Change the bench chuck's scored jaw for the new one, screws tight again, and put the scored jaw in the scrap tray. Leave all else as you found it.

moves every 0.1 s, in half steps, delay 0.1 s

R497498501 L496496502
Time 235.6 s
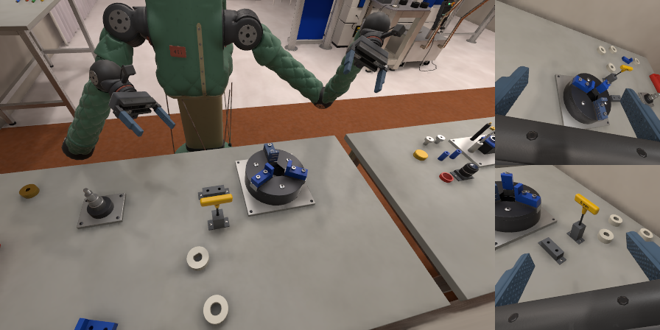C550 R449607369572536440456456421110e332683423 L597582405470540413408463514110e618667518

R497492501 L496492502
R498482503e503486499 L499482502e500484500
R498468503e503472502 L499468502e498470499
R496454502e503460499 L498452503e501458498
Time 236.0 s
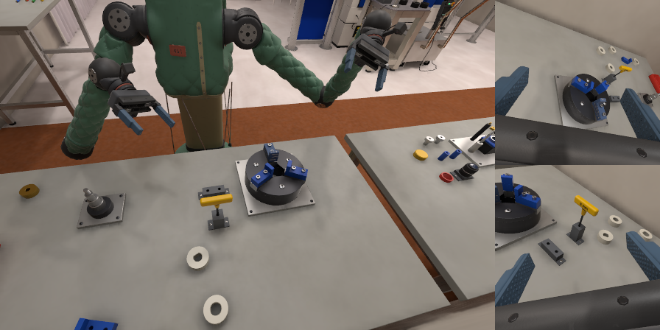C550 R449604369572536440457456421110e332681423 L597580405470540413408463514110e619665518

R496446502e505454491 L496444502e506448497
R499446502e505452491 L496446502e506448497
R499454502e504458498 L497454501e500456500
R497456501e502460501 L499454502e500458500
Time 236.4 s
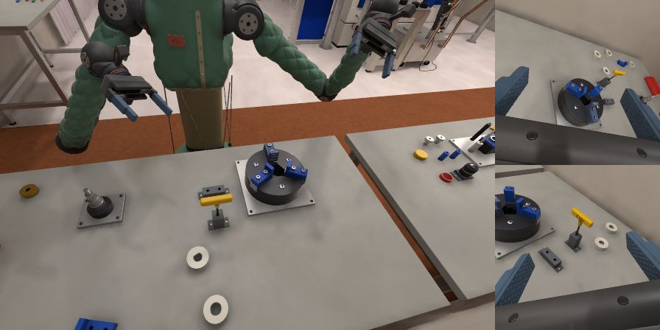C550 R449593369572536440457456421110e332671422 L596569405470540413408463514110e620655518

R496454502e503458499 L498452503e501456498
R496454502e503458499 L498452503e501456498
R498458503e502462501 L496458502e500460500
R499458502e503460499 L496458502e500460500
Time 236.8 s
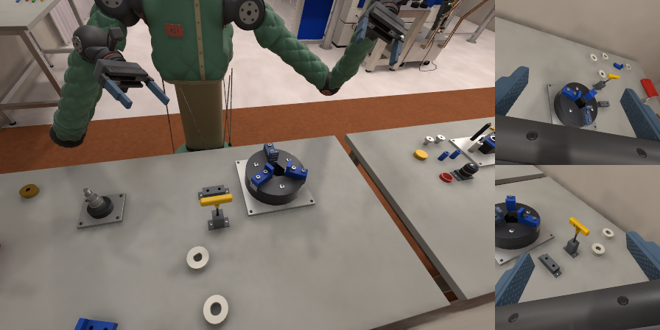C550 R449584369572536440457456421110e332662422 L597560405470540413408463514110e620645518

R497460501e502462501 L496458502e500460500
R496466502e499466509 L499464502e495466501
R498482503e500480512 L498480503e492482502
L496492502
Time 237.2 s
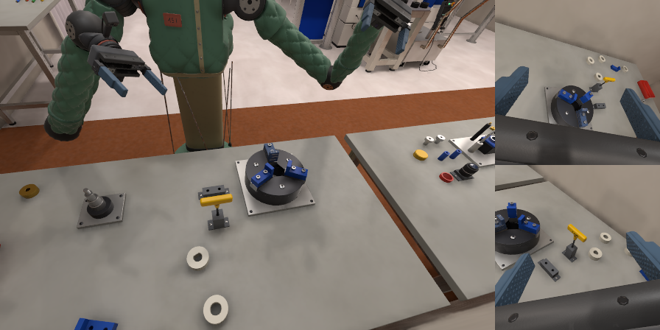C550 R449577369572536440457456421110e332654423 L597552405470540413408463514110e619637518

hold
hold
hold
L496494502500500500460
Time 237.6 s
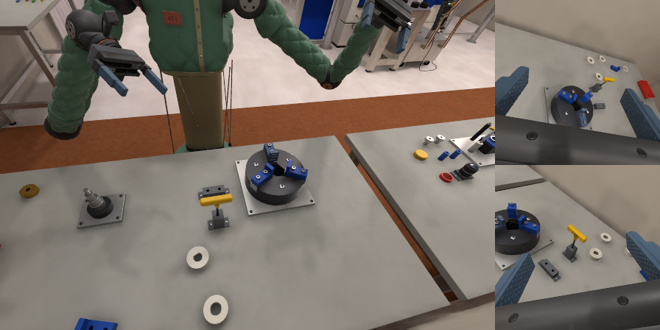C550 R449577369572536440457456421110e332653423 L597552405470540413408463514110e618637518

L493498496501498498460
R496496502 L487504486502498497460
L479512469503496495460
L471520454504492493476
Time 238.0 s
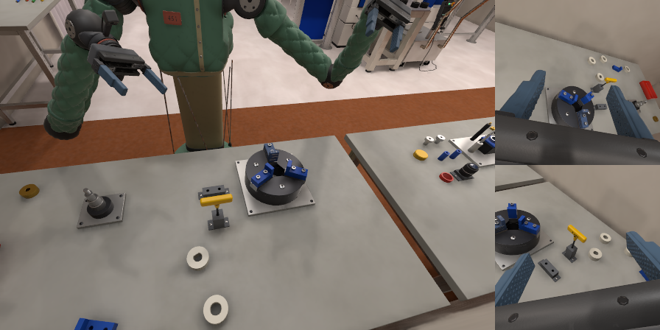C550 R449577369572536440457456421110e332653423 L595553402472542413408464513063e619636518

L461528439506490490500
L454532427507488488500
L451534421507488488500
L453534422507488488500
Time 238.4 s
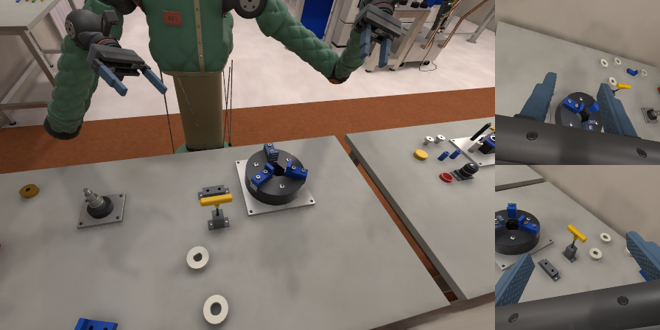C550 R449577369572536440456456421110e332653423 L587561388482548414404471503050e624627516

L455532426505488487500
L456532428505488487500
L459526435504488489500e530422448
L464522442503490490500e524428449
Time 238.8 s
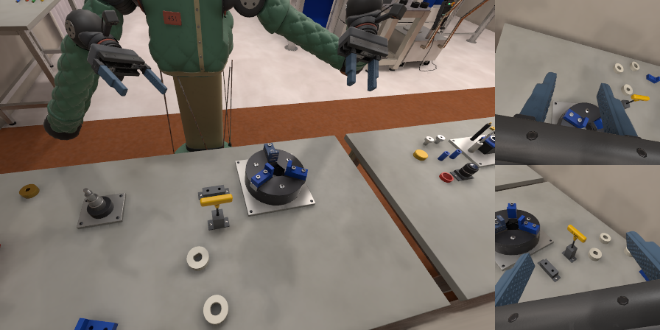C550 R449577369572536440456456421110e332653423 L577569371495553415402480494050e632612508

L467522449505492491500e506468434
L463524449506494490500
L455526442508496486500
L448530438510498483500
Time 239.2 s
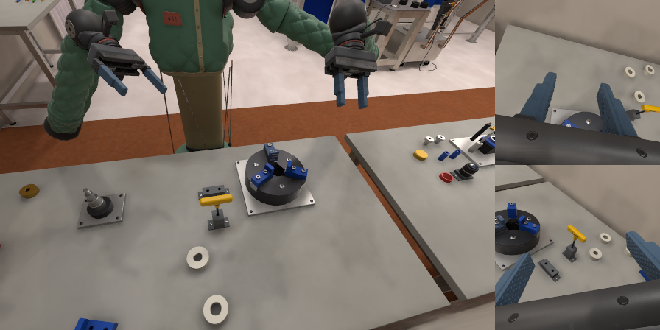C550 R449577369572536440456456421110e332653423 L570575358504557418402488487050e634604494

L439532437515500478500
L431534439518506476500
L422534443523512472500
L421534450526518471500
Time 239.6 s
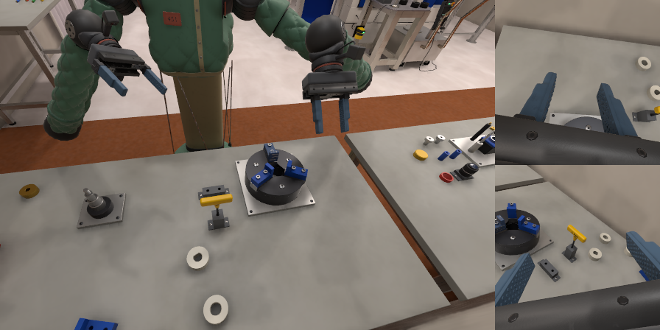C550 R449577369572536440456456421110e332653423 L556583344512565425401506489050e624610468

L413534455531526470500
L410536460536532470500
L411534467539538472500
L411532474539542476500e443474410
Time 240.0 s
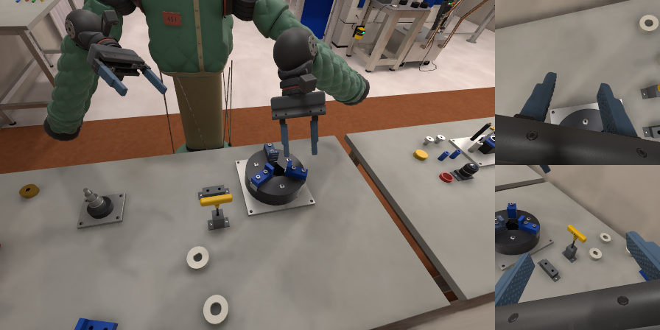C550 R449577369572536440456456421110e332653423 L538592334515579440405529514050e612609445

L410526480540546479500e461442420
L411524486539550481500e469418425
L415522488538552487500e470418432
L415524491537554491500e464416433
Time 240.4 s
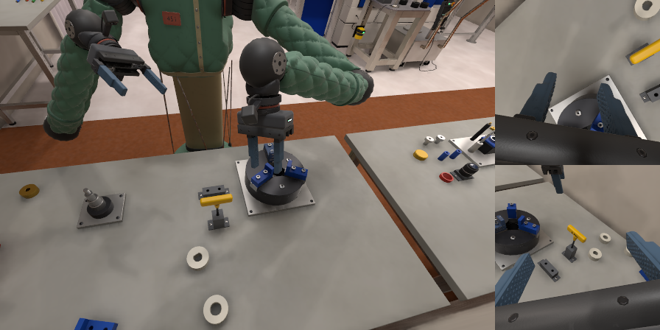C550 R449577369572536440456456421110e332653423 L519598329511591461423533555050e603597427

L415522491538554494500e453434434
L418522490536554498500e445446436
L423522490534552501500e444466445
L429520491529548503500e446468450
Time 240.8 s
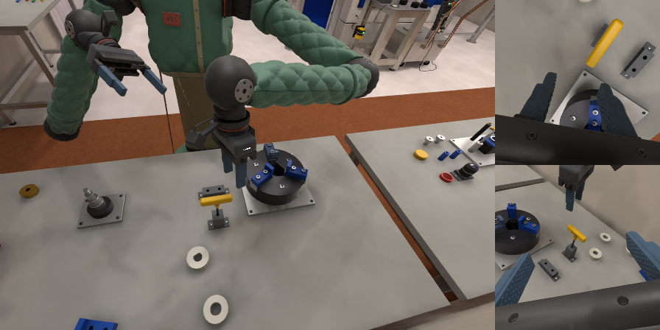C550 R449577369572536440456456421110e332653423 L501604327505599485454516588050e595582414

L443526495522538506500e454472460
L460526498516528505500
L481524501508514502500
L492518502
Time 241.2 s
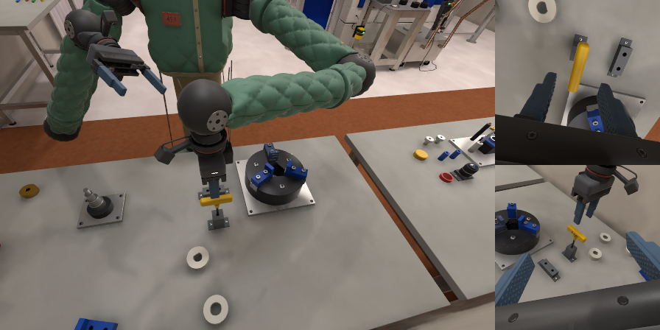C550 R448577369572536440456456421110e332653423 L490610325501600500478500598050e586576406

L499508502
hold
hold
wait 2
L500496504
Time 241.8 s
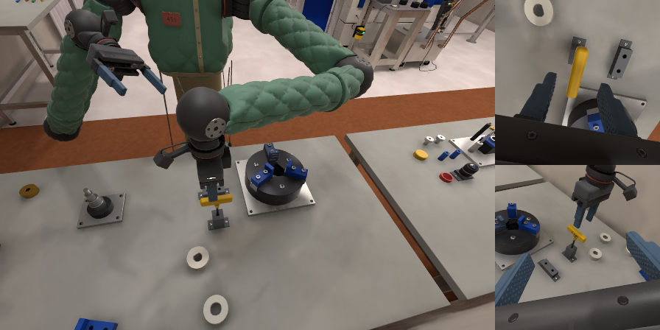C550 R448577369572536440456456421110e332653423 L489613325500600500479500598050e585577406

L500494504500502500500
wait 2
L501496503
hold
L501500503
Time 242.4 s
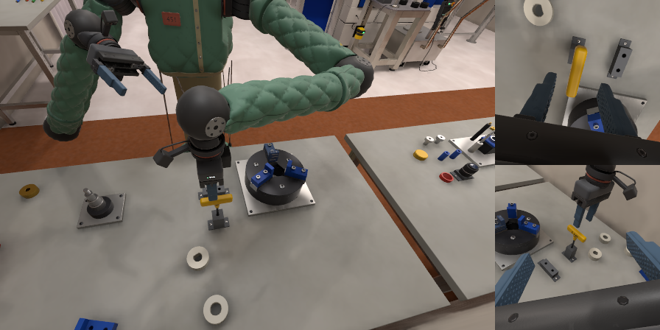C550 R448577369572536440456456421110e332653423 L490612325500600500479500598050e585577406

L502510504
L505522503500498500500
L509540505
L511554504499498502500
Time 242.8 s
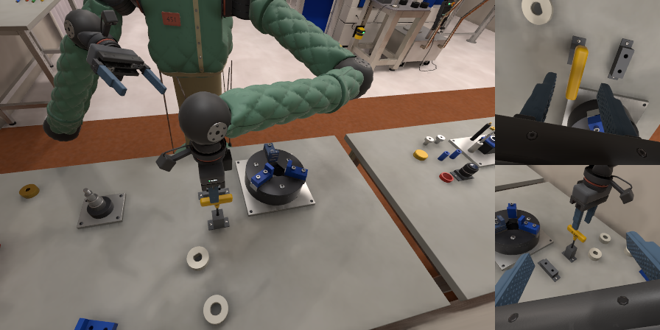C550 R448577369572536440456456421110e332653423 L490616325500600500478500598050e586578406

L510552503499498502500
L505548503
L502544504
L501538503
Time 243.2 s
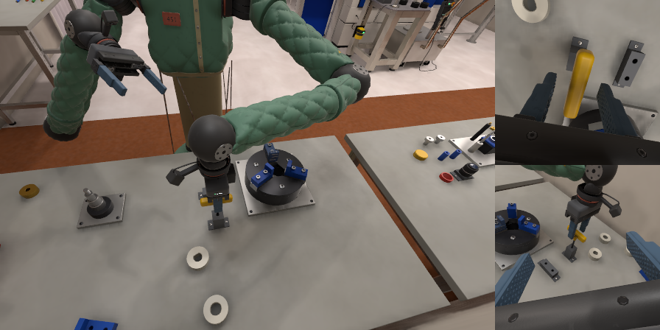C550 R449577369572536440456456421110e332653423 L492628326500600500478500597050e587584408

L499532502
L499522502
hold
hold
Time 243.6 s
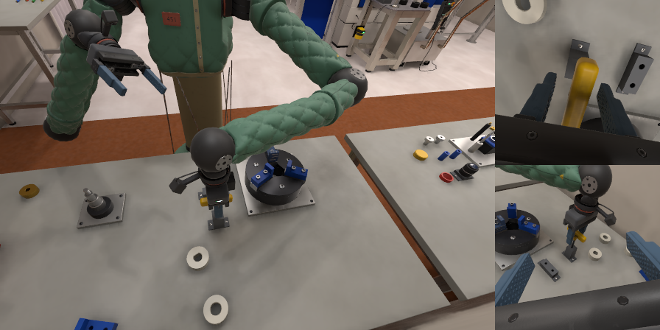C550 R449577369572536440456456421110e332653423 L492635326500600500478500597050e587587409

L501496503500500500460
L501498503500500500460
L499498502500500500460
hold
L501496503500500500472
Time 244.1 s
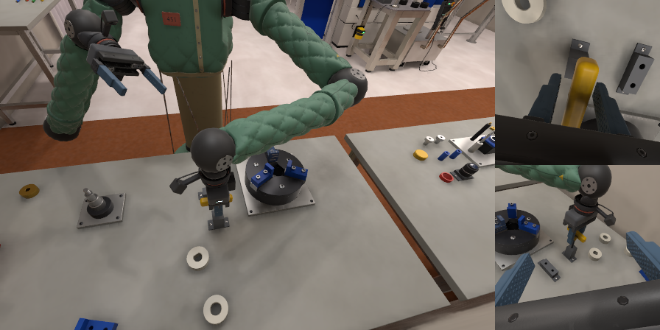C550 R449577369572536440456456421110e332653423 L492635326500600500478500597029e587587409

L501496503
hold
hold
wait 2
L501488503
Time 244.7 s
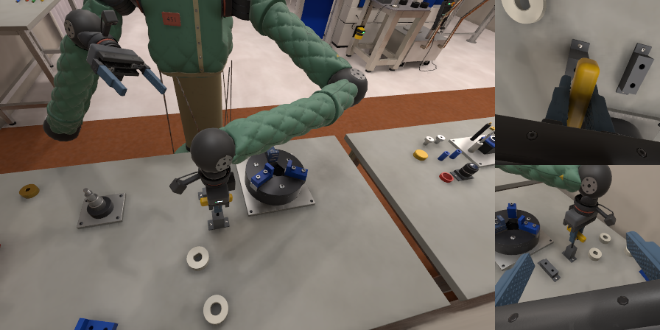C550 R449577369572536440456456421110e332653423 L492635326500600500478500597017e587587409

L501474503
L499454502
L499436502
L500418504
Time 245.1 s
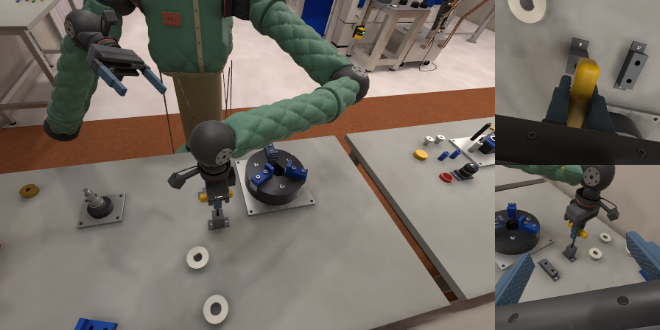C550 R449577369572536440456456421110e332653423 L492628326499600500478500597017e587585409

L504416509500506500500
L513424521500524500500
L525444537500542500500
L535460555500562500500
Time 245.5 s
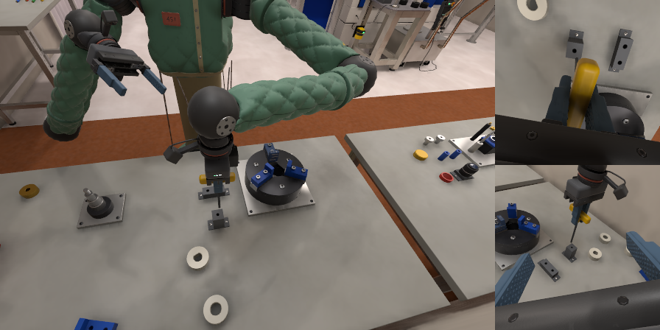C550 R448577369572536440456456421110e332653423 L494612329500600500490500599017e589578409

L543476569503578499500
L548480576503588499500
L553480581500594500500
L552480583500594500500
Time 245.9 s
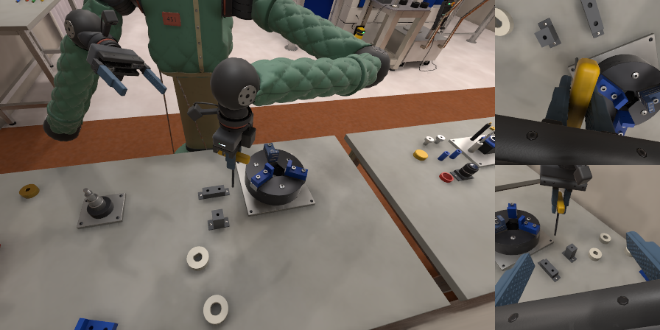C550 R449577369572536440457456421110e332653423 L503607343500600500547500588017e600574418

L552480583502594501500
L549480579503592499500
L549478579503592499500
L549478579500592500500
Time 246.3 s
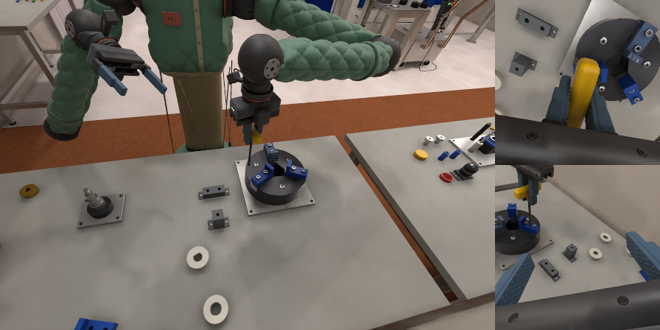C550 R449577369572536440457456421110e332653423 L515603361500600500593500536017e614572432

L549480579500592500500e548488569
L547480578501590498500e544486567
L544482576503586499500e538488563
L536490562502570501500
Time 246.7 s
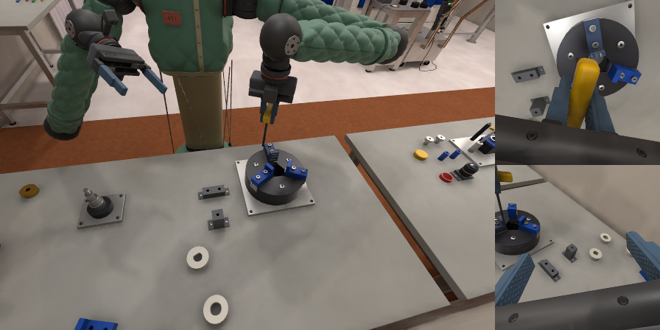C550 R449577369572536440457456421110e332652423 L526599377500600500595500469017e625569448

L529494546500556500500
L518502533501538498500
L509508521501524498500
L505514512500514500500
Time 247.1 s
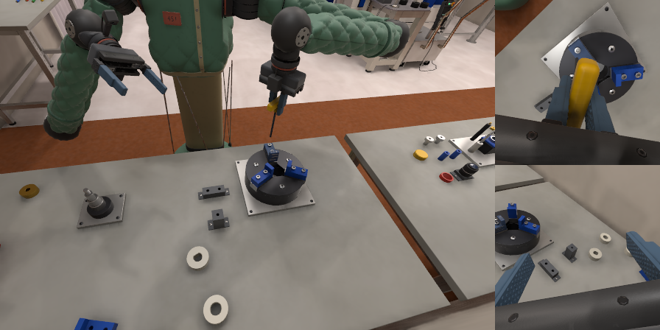C550 R449577369572536440457456421110e332653423 L532599386500600500577500436017e631568459

L502516508500508500500
L500514507500504500500
L500514504
L498514503
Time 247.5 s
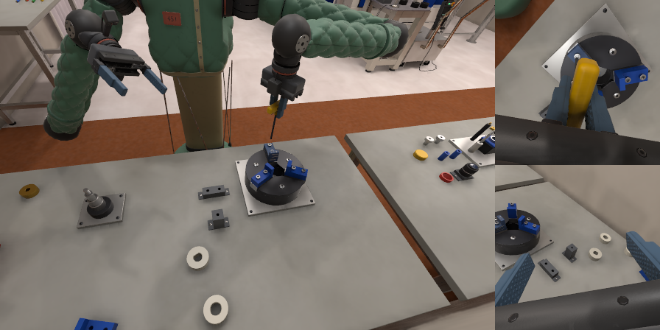C550 R449577369572536440457456421110e332653423 L533603388500600500573500432017e632569462

L499512502
L499506502
hold
L496496502
